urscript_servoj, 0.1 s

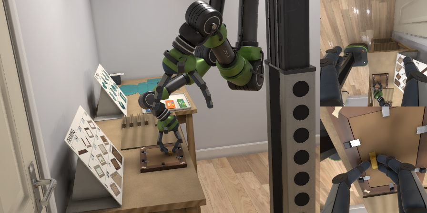R joints -24 8 64 19 -106 30, 383 -48 837, 2 0 -100, 99 -10 2, 15, tips 0 -17 146, 12 16 147, -12 16 147. L joints 54 6 129 37 -108 137, 358 497 1192, 2 2 -100, 99 -14 2, 126, tips 0 75 145, 12 -74 147, -12 -74 147. Torso joints 828. Base. Camera 451 1565 1502, -3 -96 -28, -99 6 -11
servoj([-0.4227, 0.1349, 1.1248, 0.3308, -1.8510, 0.5149]) # right
rq_move(224) # right
set_thumb([0.000, -0.017, 0.146]) # right
set_index([0.012, 0.016, 0.147]) # right
set_middle([-0.012, 0.016, 0.147]) # right
servoj([0.9490, 0.1017, 2.2496, 0.6474, -1.8791, 2.3978]) # left
rq_move(0) # left
set_thumb([0.000, 0.075, 0.145]) # left
set_index([0.012, -0.074, 0.147]) # left
set_middle([-0.012, -0.074, 0.147]) # left
set_torso([0.828])
set_base([0.000, 0.000, 0.0000])

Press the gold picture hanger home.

servoj([-0.4227, 0.1256, 1.1649, 0.3340, -1.8808, 0.5260]) # right
set_thumb([0.000, -0.016, 0.145]) # right
set_base([0.000, 0.000, -0.0002])
